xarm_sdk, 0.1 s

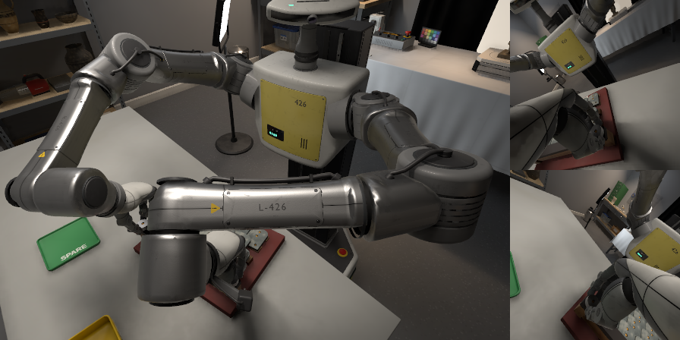R 608 -76 82, 1 -1 -100, -93 -37 0, 18, tips 16 33 134, 26 66 136, 7 67 135, -11 47 60. L 585 178 82, 0 -1 -100, 93 37 0, 18, tips 16 -35 134, 26 -67 135, 6 -69 135, -12 -46 60. Base. Camera 771 408 589, -58 -50 -64, -63 78 -4
right.set_servo_cartesian([608.1, -76.1, 81.7, -179.8, -0.6, -68.1])
right.set_gripper_position(144)
right.move_thumb(15.7, 33.2, 134.0)
right.move_index(26.0, 66.4, 135.6)
right.move_middle(6.7, 67.5, 135.4)
right.move_ring(-10.6, 46.9, 60.2)
left.set_servo_cartesian([584.6, 177.8, 81.6, -179.7, 0.8, 111.9])
left.set_gripper_position(144)
left.move_thumb(16.0, -34.6, 133.6)
left.move_index(25.5, -67.1, 135.0)
left.move_middle(6.1, -69.4, 134.6)
left.move_ring(-11.6, -46.3, 60.3)
base.move(0.0, 0.0, 0.0)

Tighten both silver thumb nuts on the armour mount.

right.set_servo_cartesian([607.8, -76.6, 80.9, -180.1, -0.2, -82.6])
right.set_gripper_position(24)
right.move_thumb(15.7, 45.1, 131.0)
right.move_index(24.8, 59.7, 133.5)
right.move_middle(6.5, 61.9, 133.4)
left.set_servo_cartesian([584.3, 177.0, 81.6, -180.1, 0.6, 97.4])
left.set_gripper_position(24)
left.move_thumb(15.0, -45.6, 130.6)
left.move_index(24.8, -62.6, 134.1)
left.move_middle(6.7, -64.0, 132.9)
left.move_ring(-11.6, -46.4, 60.4)
base.move(0.0, 0.1, 0.0)
